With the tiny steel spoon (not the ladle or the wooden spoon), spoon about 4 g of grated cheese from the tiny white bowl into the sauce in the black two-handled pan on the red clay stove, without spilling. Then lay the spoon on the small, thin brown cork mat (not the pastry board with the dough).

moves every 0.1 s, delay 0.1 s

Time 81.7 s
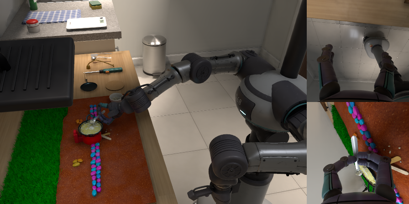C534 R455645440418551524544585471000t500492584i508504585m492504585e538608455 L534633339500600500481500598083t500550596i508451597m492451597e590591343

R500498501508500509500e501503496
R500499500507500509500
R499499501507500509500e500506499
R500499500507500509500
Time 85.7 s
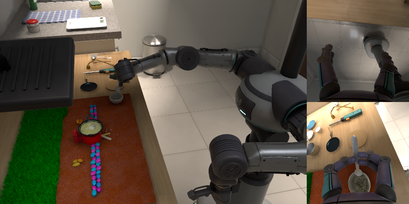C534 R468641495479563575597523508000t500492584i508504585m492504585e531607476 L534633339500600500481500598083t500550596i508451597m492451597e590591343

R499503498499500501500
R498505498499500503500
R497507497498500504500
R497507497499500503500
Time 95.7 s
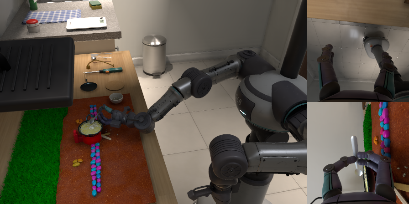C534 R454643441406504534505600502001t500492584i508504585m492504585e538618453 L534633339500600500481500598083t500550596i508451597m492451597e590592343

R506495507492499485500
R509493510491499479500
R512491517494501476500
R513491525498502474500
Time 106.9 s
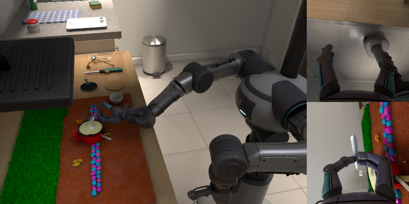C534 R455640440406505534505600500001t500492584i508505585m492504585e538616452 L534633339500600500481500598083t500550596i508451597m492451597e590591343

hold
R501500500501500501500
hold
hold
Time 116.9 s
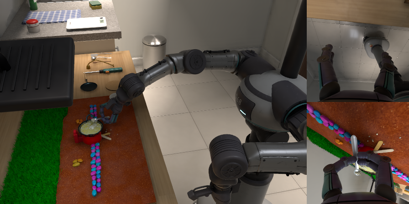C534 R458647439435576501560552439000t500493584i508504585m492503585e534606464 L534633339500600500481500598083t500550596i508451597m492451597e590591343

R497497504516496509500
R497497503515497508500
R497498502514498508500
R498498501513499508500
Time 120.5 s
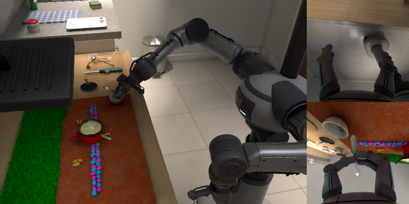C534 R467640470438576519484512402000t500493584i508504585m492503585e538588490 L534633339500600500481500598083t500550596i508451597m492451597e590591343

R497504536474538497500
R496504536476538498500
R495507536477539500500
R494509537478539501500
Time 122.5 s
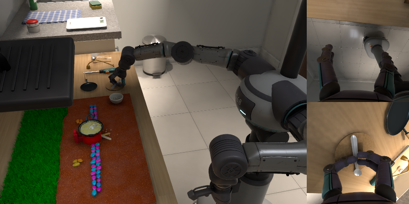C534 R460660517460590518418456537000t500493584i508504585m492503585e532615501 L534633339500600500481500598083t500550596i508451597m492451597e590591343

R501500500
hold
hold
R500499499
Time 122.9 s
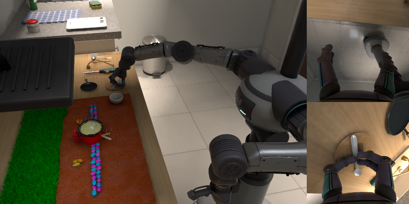C534 R460661517460590518418456537000t500493584i508504585m492503585e532615501 L534633339500600500481500598083t500550596i508451597m492451597e590591343

R499500498
R499500498
R500500498
R500501498
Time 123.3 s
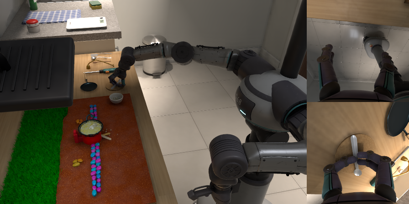C534 R460661516460590518418456537000t500493584i508504585m492503585e532615501 L534633339500600500481500598083t500550596i508451597m492451597e590591343

hold
R500500499
hold
hold
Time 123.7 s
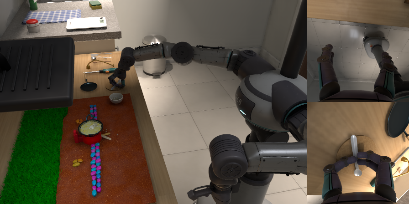C534 R459661516460590518418456537000t500493584i508504585m492503585e531615500 L534633339500600500481500598083t500550596i508451597m492451597e590591343

Ri500499499m500499499
Rt500499500i500501500m500502500
Rt500496500i500506500m500507500
Rt500493500i500509500m500510499
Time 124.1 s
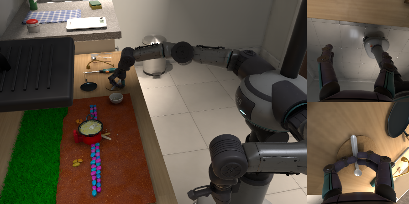C534 R459661516460590518418456537000t500493584i508505585m492504585e531615500 L534633339500600500481500598083t500550596i508451597m492451597e590591343

Rt500493500i500508500
Rt500493501m500506500
R500500500t500494501
hold
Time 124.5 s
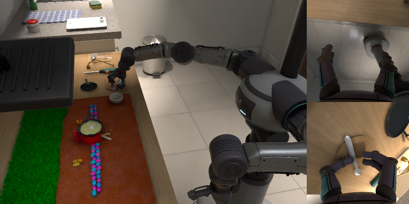C534 R459661516460590518418456537015t500487583i508513585m492513585e531615500 L534633339500600500481500598083t500550596i508451597m492451597e590591343

Rt500496501
Rt500496502
R500500500
hold
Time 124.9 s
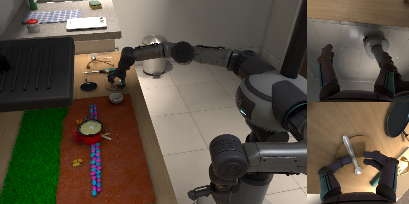C534 R459660516460590518418456537017t500485583i508513585m492514585e531615500 L534633339500600500481500598083t500550596i508451597m492451597e590591343

R500499500
hold
Rt500499501
Rt500500501
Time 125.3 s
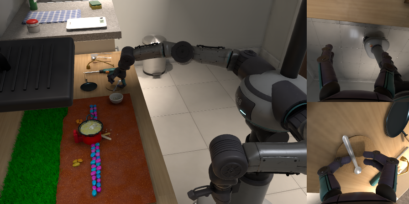C534 R459660516460590518418456537019t500483584i508513585m492514585e531615500 L534633339500600500481500598083t500550596i508451597m492451597e590591343

hold
Rt500501501
Rt500501500
R501499500
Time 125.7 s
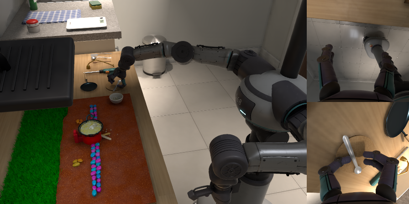C534 R460660516460590518418456537019t500484585i508513585m492514585e531615500 L534633339500600500481500598083t500550596i508451597m492451597e590591343

R502497500t500501500
R503495499t500501499
R503492498
R504488499
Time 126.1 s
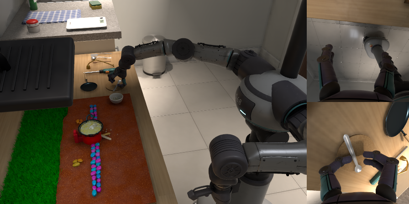C534 R460659515460590518418456537018t500485585i508513585m492514585e532610502 L534633339500600500481500598083t500550596i508451597m492451597e590591343

R505483499
R508479498e508480511
R512474497
R517470496
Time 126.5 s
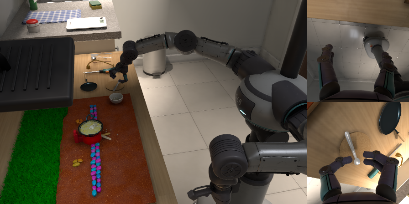C534 R463651515460590518418456537017t500485584i508513585m492514585e536601506 L534633339500600500481500598083t500550596i508451597m492451597e590591343

R521467496
R522468496
R518474497
R513482498
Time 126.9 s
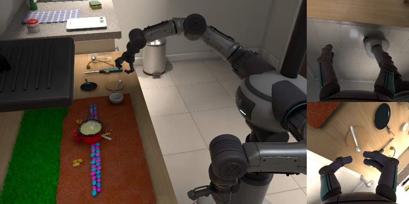C534 R472637513459590518418456537017t500485584i508513585m492514585e544589511 L534633339500600500481500598083t500550596i508451597m492451597e590591343

R507490499
hold
hold
hold
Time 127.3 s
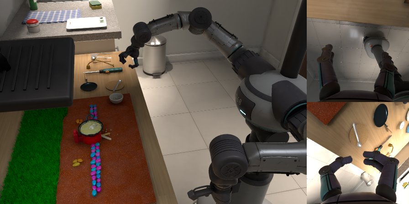C534 R474634512460590518418456537017t500485584i508513585m492514585e546587512 L534633339500600500481500598083t500550596i508451597m492451597e590591343

hold
hold
hold
hold
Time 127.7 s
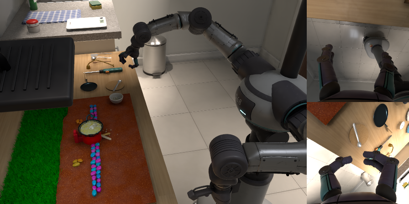C534 R474634512460590518418456537017t500485584i508513585m492514585e546587512 L534633339500600500481500598083t500550596i508451597m492451597e590591343

hold
hold
hold
hold
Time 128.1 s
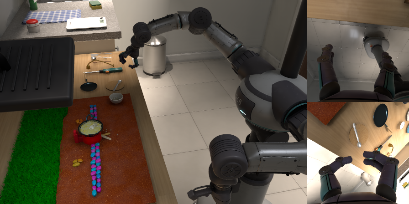C534 R474634512460590518418456537017t500485584i508513585m492514585e546587512 L534633339500600500481500598083t500550596i508451597m492451597e590591343

hold
hold
hold
hold
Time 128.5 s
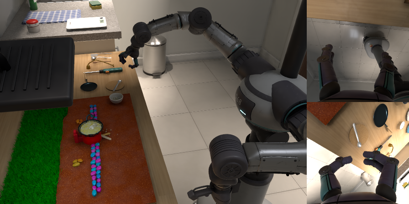C534 R474634512460590518418456537017t500485584i508513585m492514585e546587512 L534633339500600500481500598083t500550596i508451597m492451597e590591343

done
